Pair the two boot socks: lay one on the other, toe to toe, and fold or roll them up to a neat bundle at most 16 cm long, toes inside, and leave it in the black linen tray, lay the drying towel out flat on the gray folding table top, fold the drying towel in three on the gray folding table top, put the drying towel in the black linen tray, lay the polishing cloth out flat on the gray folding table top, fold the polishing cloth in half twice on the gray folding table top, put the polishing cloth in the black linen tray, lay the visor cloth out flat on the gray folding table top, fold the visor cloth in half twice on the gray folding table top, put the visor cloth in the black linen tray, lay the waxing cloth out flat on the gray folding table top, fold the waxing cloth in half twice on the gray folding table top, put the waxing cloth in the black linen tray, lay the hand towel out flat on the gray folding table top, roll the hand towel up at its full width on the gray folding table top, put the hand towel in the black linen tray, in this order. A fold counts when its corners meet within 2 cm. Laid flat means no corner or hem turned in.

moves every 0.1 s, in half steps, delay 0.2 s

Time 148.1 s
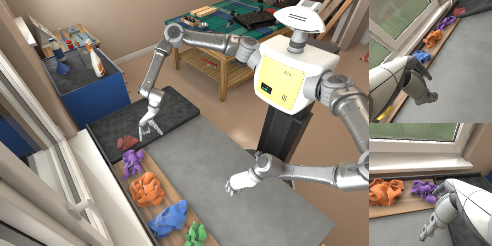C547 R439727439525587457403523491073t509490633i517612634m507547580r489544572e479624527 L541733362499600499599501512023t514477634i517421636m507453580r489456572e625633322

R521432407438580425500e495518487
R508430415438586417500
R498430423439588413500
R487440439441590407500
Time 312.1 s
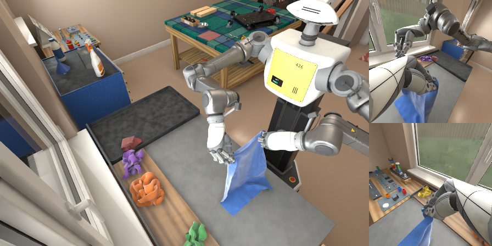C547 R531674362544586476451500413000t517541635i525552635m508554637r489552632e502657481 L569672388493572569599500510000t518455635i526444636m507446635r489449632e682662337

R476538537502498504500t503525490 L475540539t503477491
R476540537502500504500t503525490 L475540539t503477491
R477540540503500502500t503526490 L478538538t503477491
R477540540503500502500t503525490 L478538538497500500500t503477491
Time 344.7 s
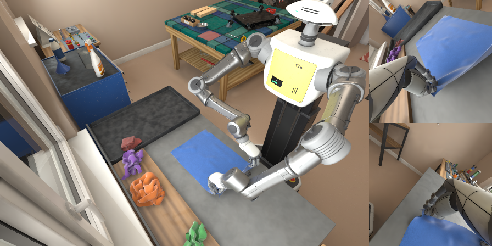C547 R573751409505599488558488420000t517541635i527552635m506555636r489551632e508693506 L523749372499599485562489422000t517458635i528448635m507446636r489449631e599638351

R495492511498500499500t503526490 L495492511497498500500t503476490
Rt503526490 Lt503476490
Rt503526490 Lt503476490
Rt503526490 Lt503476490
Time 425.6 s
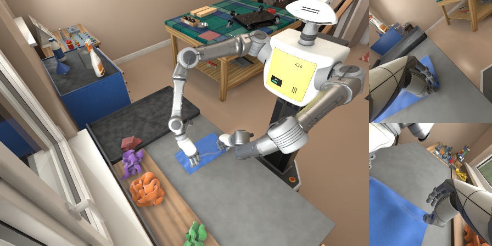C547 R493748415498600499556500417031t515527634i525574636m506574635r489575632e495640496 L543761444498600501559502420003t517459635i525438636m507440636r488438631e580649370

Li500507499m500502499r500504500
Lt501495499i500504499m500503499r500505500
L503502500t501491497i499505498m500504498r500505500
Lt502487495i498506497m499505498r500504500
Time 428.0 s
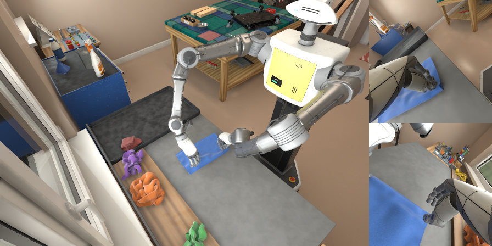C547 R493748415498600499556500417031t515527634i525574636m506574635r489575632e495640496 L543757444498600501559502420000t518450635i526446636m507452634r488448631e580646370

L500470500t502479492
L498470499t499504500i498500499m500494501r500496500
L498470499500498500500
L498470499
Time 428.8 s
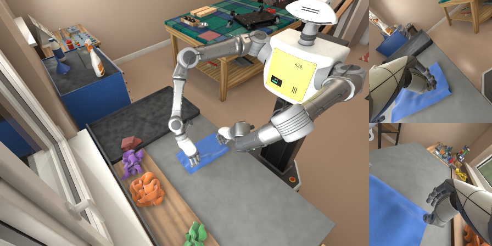C547 R493748415498600499556500417031t515527634i525574636m506574635r489575632e495640496 L541745443498600501561502420000t518452634i525444636m507448634r488445631e580634370

L496472495500498500500t501488495m500501499
L496476495t501487495i497510496
L497480498t501489496i497509497
L498488499t501488496
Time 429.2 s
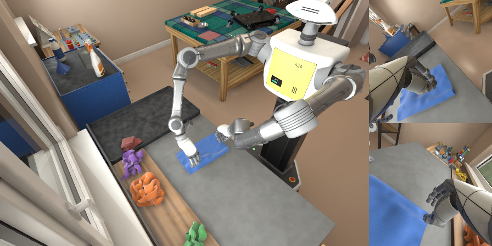C547 R493748415498600499556500417031t515527634i525574636m506574635r489575632e495640496 L540739442498600501562502421000t518451633i526444636m507449633r488445631e581628369

Lt501490496i498508497
Lt500494498i498506498m500499501
Lt500496498
Lt500494498
Lt500495499i499506498
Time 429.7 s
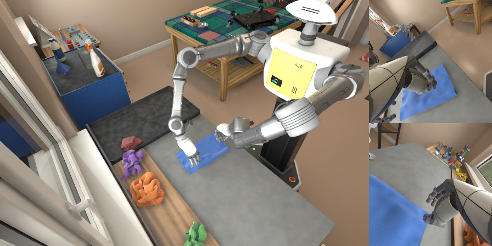C547 R493748415498600499556500417031t515527634i525574636m506574635r489575632e495640496 L539737442498600501562502421000t518451634i525444636m507448634r488445631e581626369

Lt500493497i499506497
Lt500496499i499504498m500499501
Lt500498499m500498501
Lt500492497i498507497m499500500
Lt500493497i499507498m500499500
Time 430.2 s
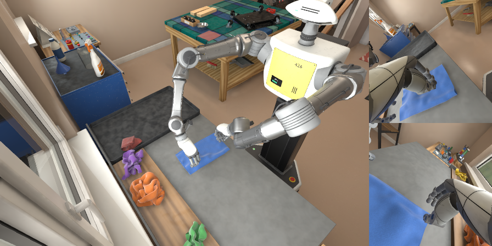C547 R493748415498600499556500417031t515527634i525574636m506574635r489575632e495640496 L539737442498600501562502421000t518452634i525444636m506448634r488445631e581626369

Lt501491496i499508497m500500499
Lt501490496m500501500
Lt501489496i497509497m500501500
Lt501486495i497510496m500502500
Lt501490496i497509496m500501499
Lt500495498i498506497m500499500
Lt500495498i498506498
Lt501489496i498509497m500501500
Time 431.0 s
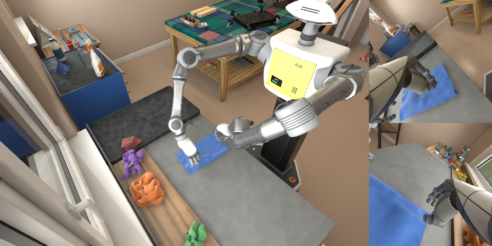C547 R493748415498600499556500417031t515527634i525574636m506574635r489575632e495640496 L539737442498600501562502421000t518450633i526444636m506449634r488445631e581626369

Lt501487495i498510496
Lt501491497i498509497m500501500
Lt500495498i498507497m500499500
Lt500495498
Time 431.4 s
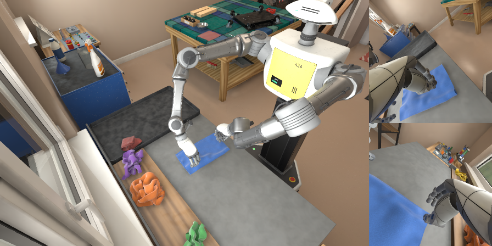C547 R493748415498600499556500417031t515527634i525574636m506574635r489575632e495640496 L539737442498600501562502421000t518450633i526444636m506448634r488445631e581626369

Lt500495498i498506497
Lt501491496i497508497m500501500
Lt501488495i497510496
Lt501487495i497511496m500502500
Lt501488495m500502499
Lt501489496i498510496m500501499
Lt500493497i498508497m501500500
Lt500492497i498509497m501500500
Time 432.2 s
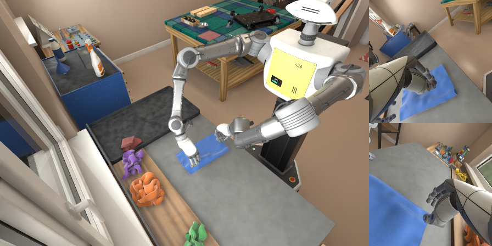C547 R493748415498600499556500417031t515527634i525574636m506574635r489575632e495640496 L539737442498600501562502421000t519450633i525443636m506449634r488445631e581626369

Lt500491497m500501500
Lt500492497i498508497m499500500
Lt500495498i498507497
Lt500496499i498506498m500499501
Lt500493497i498507497m501500500
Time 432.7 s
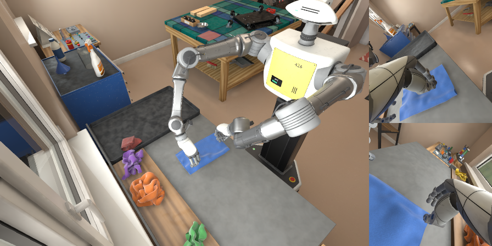C547 R493748415498600499556500417031t515527634i525574636m506574635r489575632e495640496 L539737442498600501562502421000t518450633i526444636m506448634r488445631e581626369

Lt500492497i498508497
Lt500496498i499506498m500499500
Lt500493497i498508497m499500500
Lt500492497
Lt501489496i497510496m500502499
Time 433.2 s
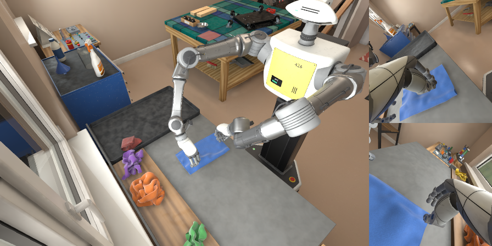C547 R493748415498600499556500417031t515527634i525574636m506574635r489575632e495640496 L539737442498600501562502421000t518451633i526443636m506448634r488445631e581626369

Lt501488495
Lt501490496i498509496
Lt501491497m500501500
Lt501490496
Lt501489496
Lt500492497i497508497m500500499
Lt500492497
Lt500492497
Lt501490496i498511496m500502500
Lt501489496i498511496
Lt501490496m500501500
Lt500495498i497507497m500499500
Lt500497499i498507498
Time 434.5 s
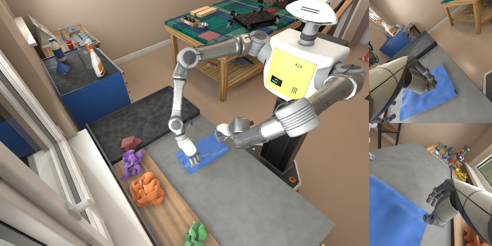C547 R493748415498600499556500417031t515527634i525574636m506574635r489575632e495640496 L539737442498600501562502421000t519449633i526443636m506448634r488445631e581626369

Lt500494498i498508497m500501500
Lt500492497i498509497
Lt500494498i498507497m501500500
Lt500497499i498506498m500499500
Lt500497499i498506498
Lt500496498
L504506501t499501500i499502499m500495501r500496500
L510514500t498512501i501490501m500491501r500491500
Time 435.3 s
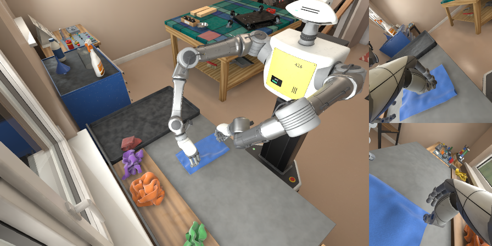C547 R493748415498600499556500417031t515527634i525574636m506574635r489575632e495640496 L539737442498600501562502421000t518451634i526443636m506448634r488445631e581626369

L514524500500502500500t497520501i500486500m501478503r500487500
L516530502t497519501i500485500m500483502r500491500
L516534502500502500500t498512500i499491499m500489500r500490500
L513534502i499496499
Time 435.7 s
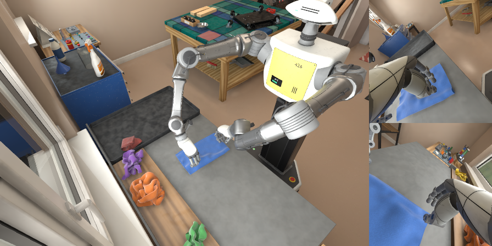C547 R493748415498600499556500417031t515527634i525574636m506574635r489575632e495640496 L541741442498600501561502421015t516464635i526433637m507433636r488434631e581629369

L513532502499502502500
L510532502
L506530502500502500500
L504528498
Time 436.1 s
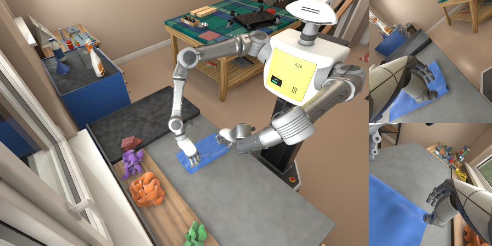C547 R493748415498600499556500417031t515527634i525574636m506574635r489575632e495640496 L543749442498600500560502420029t515472634i525427635m506427635r488427631e581636369

L502526497
L503526500
L502524501
L503524500
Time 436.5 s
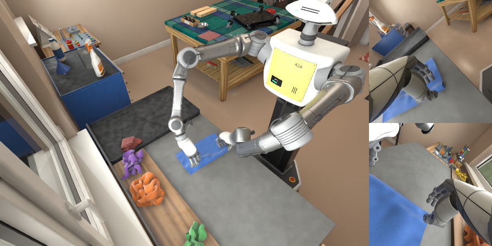C547 R493748415498600499556500417031t515527634i525574636m506574635r489575632e495640496 L543755442498600501559502420029t515472634i525427635m506427635r488426631e581643368

L503520500
L503514500
hold
hold
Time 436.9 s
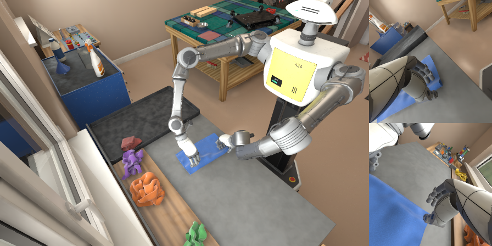C547 R493748415498600499556500417031t515527634i525574636m506574635r489575632e495640496 L543760442498600501559502420029t515472634i525427635m506427635r488426631e582648368

hold
L503500502
L502502501
L503504500
hold
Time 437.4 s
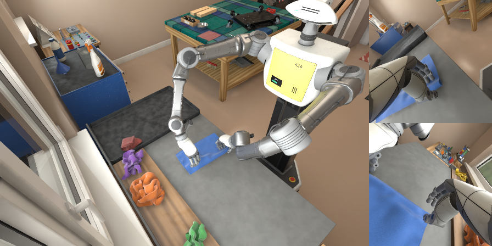C547 R493748415498600499556500417031t515527634i525574636m506574635r489575632e495640496 L543761442498600501559502420029t515472634i525427635m506427635r488426631e582649368

L503502500
hold
L503504500
hold
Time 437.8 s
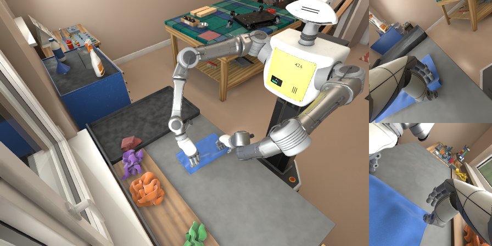C547 R493748415498600499556500417031t515527634i525574636m506574635r489575632e495640496 L543761442498600501559502420029t515472634i525427635m506427635r488426631e582650368

L503502500
Li500499501
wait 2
Lt501496500i500502500m500503500r500503500
Lt501494500i500505500m500505500r500505500
Li500506500
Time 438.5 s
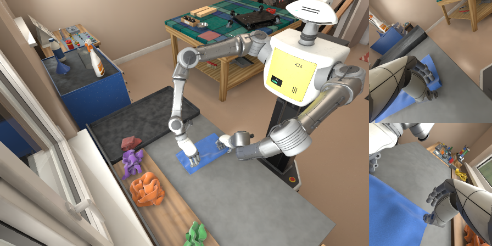C547 R493748415498600499556500417031t515527634i525574636m506574635r489575632e495640496 L543761442498600501559502420028t515472634i525428636m506427635r488426631e582650367

Lt501495500i500506500m500505500r500505500
Lt501496500i500506500m500505500r500505500
Lt501496500i500506500m500505500r500505500
Lt501496500i500506500m500505500r500505500
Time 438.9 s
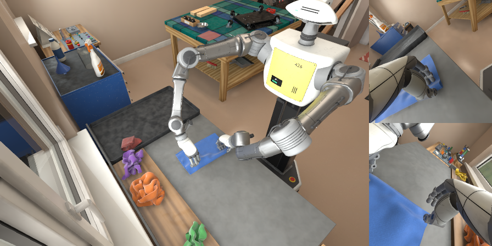C547 R493748415498600499556500417031t515527634i525574636m506574635r489575632e495640496 L543761442498600501560502420016t516465634i525433636m506433635r488433631e582650367

Lt501495500i500507499m500505500r500505500
Lt501495500i500507499m500505500r500505500
Lt501495500i500504499m500505500r500505500
Lt501494500i499502499m500505500r500505500
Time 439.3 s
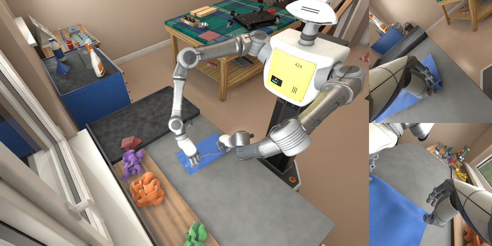C547 R493748415498600499556500417031t515527634i525574636m506574635r489575632e495640496 L543761442498600501560502420007t516462635i525438636m506439635r488439631e582650368

Lt501493499m500505500r500505500
L506502499t501492499m500506499r500505500
Lm500501499
Lt501490497i500505498m500502498r500503500
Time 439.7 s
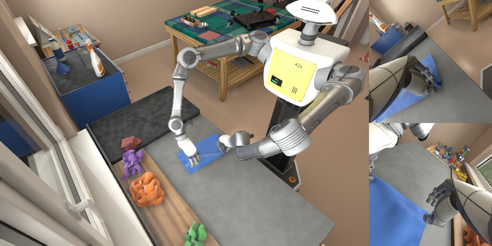C547 R493748415498600499556500417031t515527634i525574636m506574635r489575632e495640496 L543761442498600501560502420002t517460636i525439636m506444636r488445631e582650368

Lt502486496i499508498m500504498
L502502501t502486495
L502502501t502486495
Lt502486495
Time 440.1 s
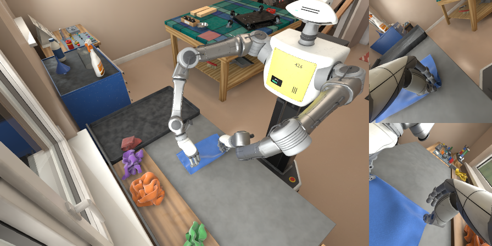C547 R493748415498600499556500417031t515527634i525574636m506574635r489575632e495640496 L543761442498600501559502420000t517457635i525441635m507444636r488449632e582650368

Lt502486496i499506498m499505498
Lt502486496
Lt502486496
Lt502485495
Lt502481493i498509497m500507497
Lt503476490i498512495m500508496
Lt503476490
Lt503476490
Lt503476490
Lt503476491
Lt503476491
Lt503476491
L503496500t503476491
L503490500t503476491
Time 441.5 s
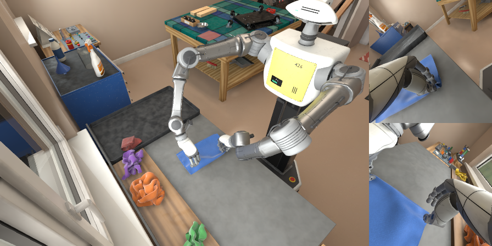C547 R493748415498600499556500417031t515527634i525574636m506574635r489575632e495640496 L543761442498600501559502420000t517457635i525443635m507444636r488449632e582650368

L502484501t503476491
L502480501t503476491
L502478501t503476491
L503478500t503476491m499509496
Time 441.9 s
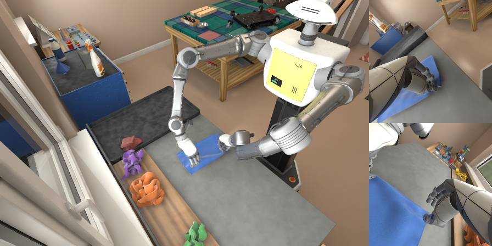C547 R493748415498600499556500417031t515527634i525574636m506574635r489575632e495640496 L543759442498600501559502420000t517456635i525443635m507444636r488449632e582648368

L503476500t503476491
L502478501t503476491
L499482502t503476490
L502490501t503476490
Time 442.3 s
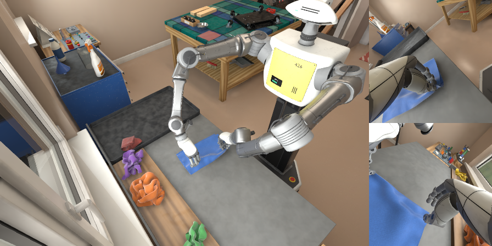C547 R493748415498600499556500417031t515527634i525574636m506574635r489575632e495640496 L543754442498600500559502420000t517456635i525442635m507444637r488449632e581643368

L502494501t503476490
Lt503476490
Lt503476490
Lt503476490
L503500500t503476490
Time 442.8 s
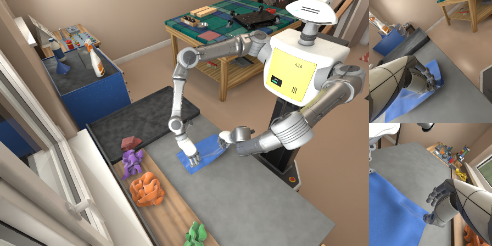C547 R493748415498600499556500417031t515527634i525574636m506574635r489575632e495640496 L543753442498600500559502420000t517456635i525442635m507444637r488449632e581641368

L503504500t503476490
L503508500t503476490
L506512499t503476490
L506514499t503476490
L504516498t503476490
